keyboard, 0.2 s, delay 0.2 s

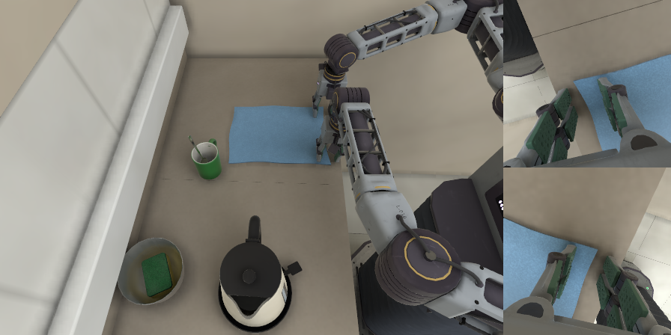R 206 787 723, -6 100 0, 100 6 -5, 43. L 197 782 538, -6 100 5, -100 -6 4, 43. Camera 810, -4 85 53, 100 5 0

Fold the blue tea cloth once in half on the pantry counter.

-
